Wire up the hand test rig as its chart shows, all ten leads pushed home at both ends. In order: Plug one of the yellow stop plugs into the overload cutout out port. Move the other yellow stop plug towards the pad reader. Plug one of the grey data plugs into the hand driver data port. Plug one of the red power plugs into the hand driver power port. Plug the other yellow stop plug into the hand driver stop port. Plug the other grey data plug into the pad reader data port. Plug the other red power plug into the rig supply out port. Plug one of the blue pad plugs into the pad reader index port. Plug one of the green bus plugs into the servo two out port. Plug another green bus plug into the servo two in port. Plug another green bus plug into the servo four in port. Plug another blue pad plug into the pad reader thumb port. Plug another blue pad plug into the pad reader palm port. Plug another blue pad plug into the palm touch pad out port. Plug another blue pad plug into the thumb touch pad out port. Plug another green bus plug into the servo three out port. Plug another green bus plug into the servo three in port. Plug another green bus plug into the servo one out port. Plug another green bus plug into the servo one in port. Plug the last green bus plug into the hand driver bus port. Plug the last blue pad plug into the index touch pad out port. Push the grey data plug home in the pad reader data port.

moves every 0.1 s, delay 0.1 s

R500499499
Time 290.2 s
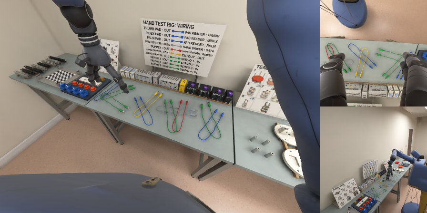C549 R443581354500600500407500538152t500408677i515590678m485590678e550488336 E523548

hold
R501499498
B500501500
R502499498 B500502500
R502499498 B500503500
R502499498 B500503500
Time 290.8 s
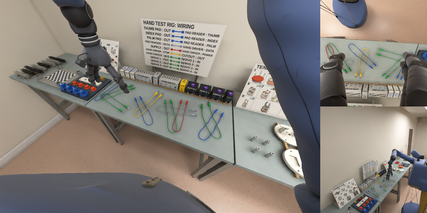C549 R444581354500600500407500538152t500408677i515590678m485590678e550488336 E523548

R503499498 B500503500
R504499497 B500504500
R505499497 B500505500
R505499497 B500505500
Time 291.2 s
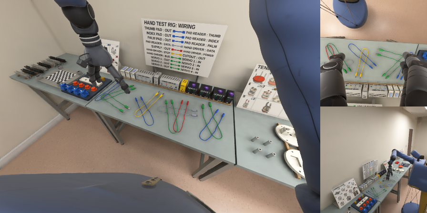C549 R445581354500600500407500538152t500408677i515590678m485590678e552488336 E523548

R505499497 B500505500
R505498496 B500506500
R506498496 B500507500
R506499496 B500507500
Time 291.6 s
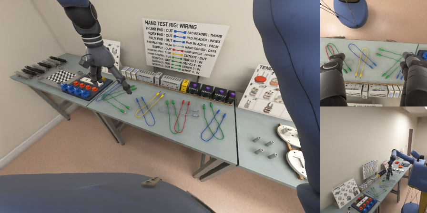C549 R447581353500600500407500538152t500408677i515590678m485590678e554488336 E523548

R506499496 B500508500
R507499496 B500508500
R508499496 B500508500
R509499496 B500509500
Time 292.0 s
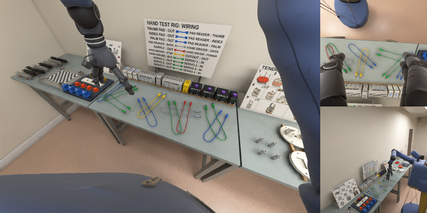C549 R450581351500600500407500538152t500408677i515590678m485590678e557488336 E523548

R508499495 B500510500
R508499495 B500510500
R509499495 B500511500
R510499495e511498499 B500511500
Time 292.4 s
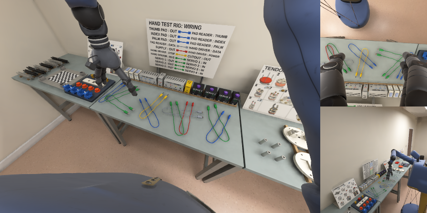C549 R454581350500600500407500538152t500408677i515590678m485590678e561488336 E523548

R510499495 B500511500
R511499494 B500512500
R511499494 B500513500
R511499494 B500513500
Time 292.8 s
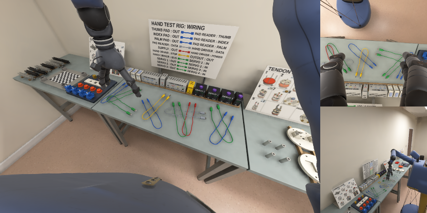C549 R459581348500600500407500538152t500408677i515590678m485590678e566488336 E523548

R511499495 B500513500
R511499494 B500513500
R512499494 B500514500
R512499494 B500514500
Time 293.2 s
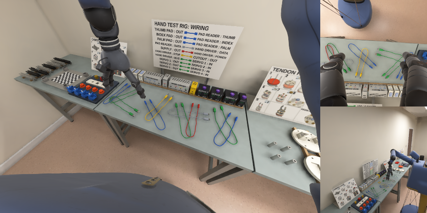C549 R465581345500600500407500538152t500408677i515590678m485590678e572488336 E523548

R512500494e514499497 B500514500
R513499494 B500515500
R513499493 B500516500
R513499493 B500515500
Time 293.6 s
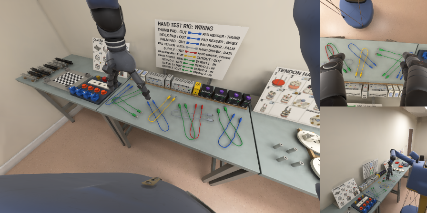C549 R470581343500600500407500538152t500408677i515590678m485590678e577488335 E523548

R514499493 B500515500
R514499493 B500516500
R513499493 B500516500
R513499494 B500516500
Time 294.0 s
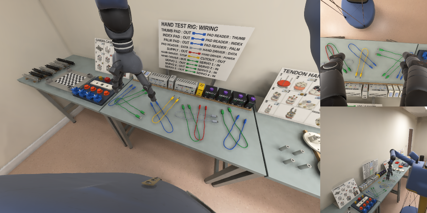C549 R476581341500600500407500538152t500408677i515590678m485590678e584488334 E523548

R514499493e516499496 B500517500
R514499493 B500517500
R514499493 B500517500
R514500493 B500517500
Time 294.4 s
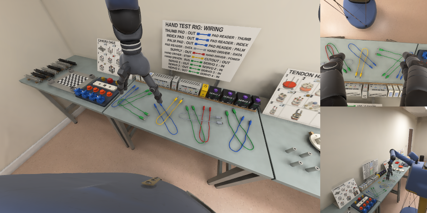C549 R483581338500600500407500538152t500408677i515590678m485590678e591488332 E523548

R514499493 B500517500
R514499493 B500517500
R514499493e517499494 B500517500
R515500492 B500518500
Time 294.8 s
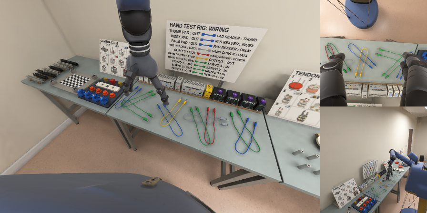C549 R490581335500600500407500538152t500408677i515590678m485590678e597489331 E523548

R515499493 B500518500
R514499493 B500517500
R514499493 B500517500
R515500493 B500517500
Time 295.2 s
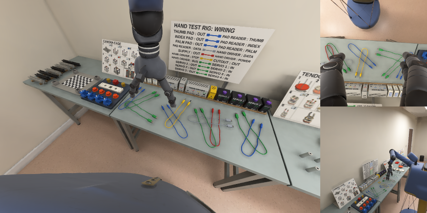C549 R497581332500600500407500538152t500408677i515590678m485590678e605488328 E523548

R514500493 B500518500
R514499493e516500492 B500518500
R513499493 B500517500
R514499493 B500517500
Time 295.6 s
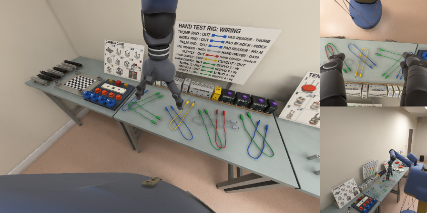C549 R504581330500600500407500538152t500408677i515590678m485590678e611489325 E523548

R515499493 B500517500
R514499493 B500517500
R513499493 B500517500
R513499493e516499491 B500517500
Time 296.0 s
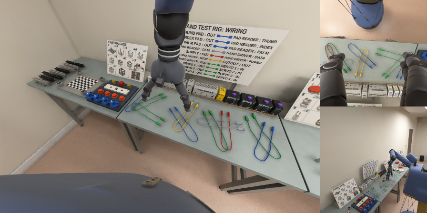C549 R511580327500600500407500538152t500408677i515590678m485590678e618489322 E523548

R513499493 B500517500
R514499493 B500517500
R513500494 B500516500
R513499494 B500516500
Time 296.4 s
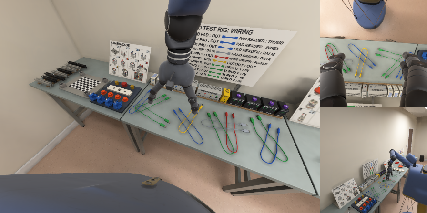C549 R517581324500600500407500538152t500408677i515590678m485590678e625489318 E523548

R513499493 B500516500
R512499494e516500489 B500515500
R512499494 B500515500
R513499493 B500515500
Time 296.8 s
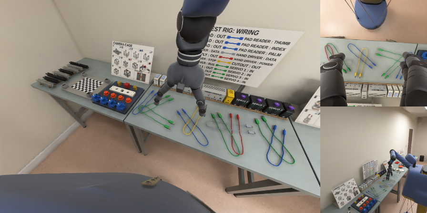C549 R524581321500600500407500538152t500408677i515590678m485590678e632489314 E523548

R512499494 B500515500
R511499494 B500515500
R511499494 B500514500
R511499494e514501489 B500513500
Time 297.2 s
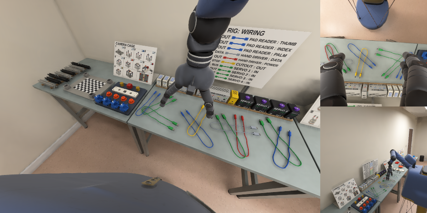C549 R529581319500600500407500538152t500408677i515590678m485590678e637490310 E523548

R511499495 B500513500
R510499495 B500513500
R509499495 B500513500
R509499495 B500512500
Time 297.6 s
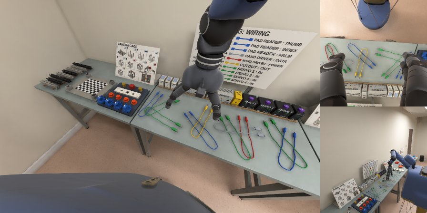C549 R535581317500600500407500538152t500408677i515590678m485590678e642490306 E523548

R509499495e513500488 B500512500
R509499495 B500512500
R508499495 B500511500
R508499495 B500510500
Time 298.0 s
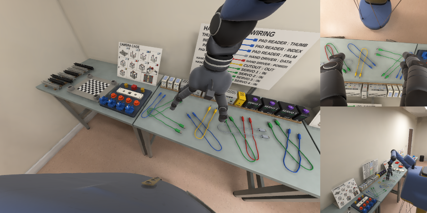C549 R539581315500600500407500538152t500408677i515590678m485590678e646490302 E523548

R508499496 B500510500
R507499496 B500510500
R506499496e510501490 B500509500
R506499496 B500508500
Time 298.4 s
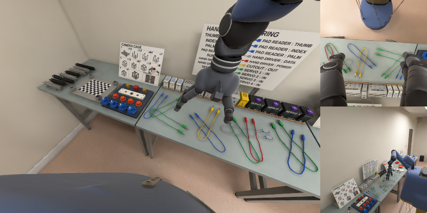C549 R543581313500600500407500538152t500408677i515590678m485590678e650491299 E523548

R506499496 B500508500
R506499497 B500508500
R504499497 B500507500
R504499497 B500506500
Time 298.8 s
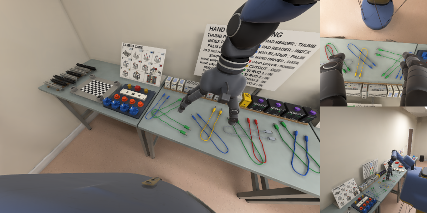C549 R547581312500600500407500538152t500408677i515590678m485590678e653491295 E523548

R504499497e508500492 B500506500
R504499497 B500506500
R502499498 B500505500
R502500498 B500504500
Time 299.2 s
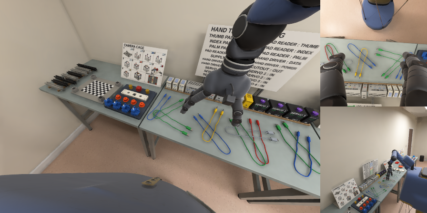C549 R549581311500600500407500538152t500408677i515590678m485590678e655491293 E523548

R502499498 B500504500
R502499498 B500503500
R501499498 B500503500
hold
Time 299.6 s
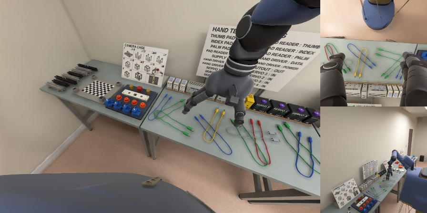C549 R551581310500600500407500538152t500408677i515590678m485590678e657491292 E523548

R499499499 B500501500
R500499499
B500501499
hold
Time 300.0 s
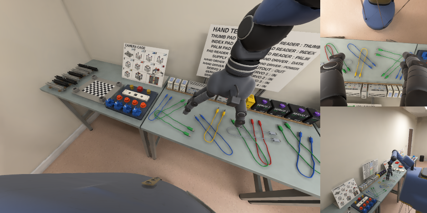C549 R551581310500600500407500538152t500408677i515590678m485590678e657492291 E523548

hold
hold
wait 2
R498500499e503500499
Re503498501
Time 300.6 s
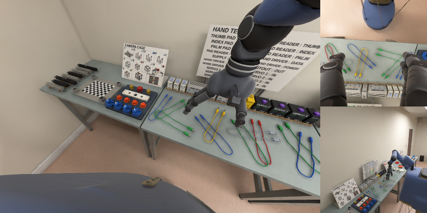C549 R551581310500600500407500538152t500408677i515590678m485590678e657492291 E523548

Re504497504
R499499500e504498504
Re504498503
hold
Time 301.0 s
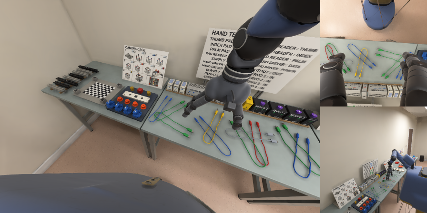C549 R551586310500600500407500538152t500408677i515590678m485590678e657494293 E523548

hold
hold
R498498499
hold
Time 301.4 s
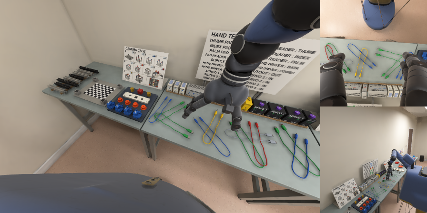C549 R551588310500600500407500538152t500408677i515590678m485590678e657495294 E523548

hold
E493501
E470503
E438507
E409510
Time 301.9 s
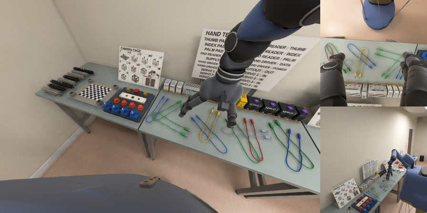C549 R546588313500600500405500532152t500408677i515590678m485590678e653495304 E519549

E394511
E399511
E424508
hold
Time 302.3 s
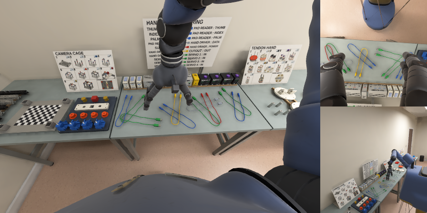C552 R508587323500600500401500489152t500408677i515590678m485590678e609494360 E494551

hold
hold
hold
hold
hold
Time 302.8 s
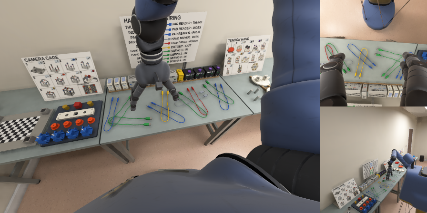C553 R498586323500600500402500479152t500408677i515590678m485590678e595494370 E488552

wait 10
R501501503501500500500t500501500i500499500m500499500e507499498
R502505508502501500500t500506503i500495502m500495502e511495494
R505510516504502500500t500505500i500495500m500495500e515488489
R508513523506503501500t500508499i500492499m500492499e519481484
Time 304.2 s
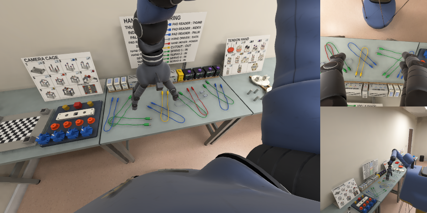C553 R499589326500600502402500480152t500411678i515588679m485588679e596492369 E488552

R509516528507503501500t500508498i500491499m500491499e519475480
R511520532508503501500t500509499i500490499m500490499e516473477
R512521534509503501500t500508500i500489500m500489500e512472476
R512519534509503501500t500507500i500489500m500489500e508474479
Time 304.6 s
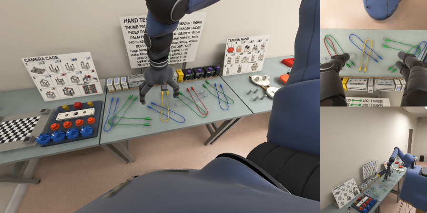C553 R504597340500599512401502485130t500423677i515575678m485575678e602482361 E488552

R511520534509504501500t500506500i500488500m500488500e506492492
R510521534510504501500t500506500i500489500m500489500
R512522535510504501500t500507500i500488500m500488500
R512522535509503501500t500508500i500488500m500488500e510521510
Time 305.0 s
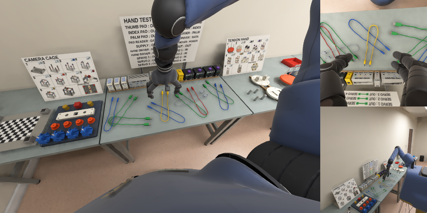C553 R510608358500597525400502491105t500432677i515559678m485559678e604480359 E488552

R511522534509503501500t500509500i500488500m500488500
R510521533510504501500t500509500i500488500m500488500
R511521534510504501500t500509500i500488500m500488500e507522510
R512521534510503500500t500509500i500488500m500488500
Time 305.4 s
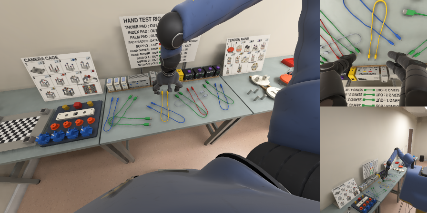C553 R514617372500594535400501496082t500441677i515546678m485546678e606486362 E488552

R512521534509503500500t500509500i500488500m500488500
R511522534509503501500t500511500i500488500m500488500
R508525532508503501500t500512500i500487500m500487500e506526510
R505527528506502500500t500512500i500489500m500489500
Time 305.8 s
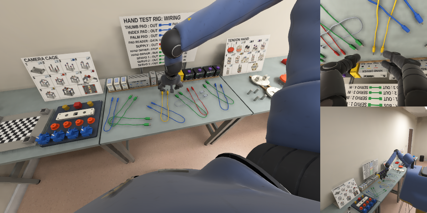C553 R519627388501589546400500501055t500454677i515531678m485531678e609496366 E488552

R500527523504501500500t500513500i500494500m500494500
R497525517t500513500i500496500m500496500
R496518510t500513500
R497510505t500505499i500495499m500495499
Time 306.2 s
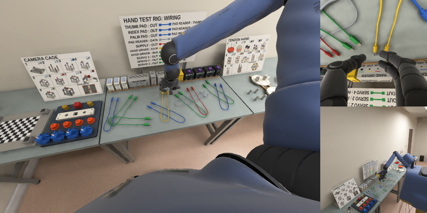C553 R519639398502587550400500503030t500470677i515523678m485523678e608506370 E488552

R498504501t500503500i500499500m500499500
Rt500503500
Rt500503500
Ri500501500m500501500
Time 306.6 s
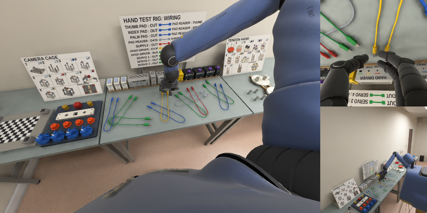C553 R519641399501587550400500502022t500476677i515521678m485521678e607509372 E488552

hold
hold
R499498499
R498497498
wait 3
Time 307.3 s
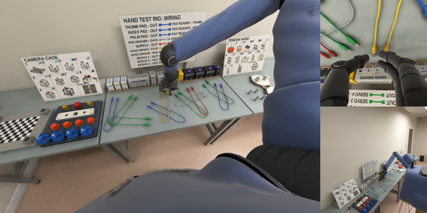C553 R519640398501587550400500502022t500477677i515522678m485522678e607509372 E488552

R499499499499500500500e505500499
R499500500497499500500
R499500501493497499500
R499502501490496499500t500501500i500499500m500499500
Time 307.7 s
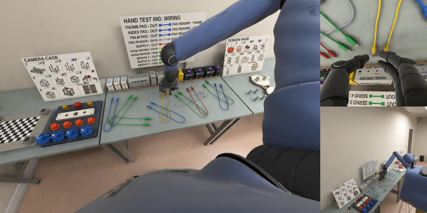C553 R519641399501589545400501500022t500477677i515522678m485522678e609509371 E488552

R500502501489496499500
R500503502487495499500
R499503502486495499500t500501500
R500503502486494499500e508505498
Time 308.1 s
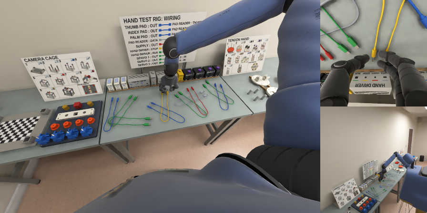C553 R518643399500596528400502493021t500478677i515521678m485521678e614511370 E488552

R500503502486494500500t500501500i500499500m500499500
R499503502486495500500
R499503501488496499500t500501500
R498503501490496499500
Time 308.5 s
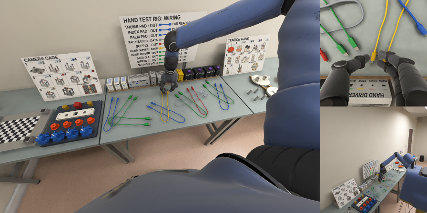C553 R519645400499600510401501485019t500478677i515520678m485520678e614512370 E488552

R499502501493497499500
R500500500495498500500
R500499499
hold
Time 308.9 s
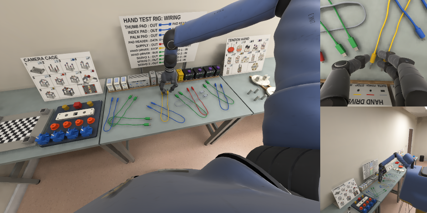C553 R519646400500600500402500481018t500479677i515520678m485520678e613514371 E488552

hold
hold
R500501499
R501503499
R501504499501500499500e498501502
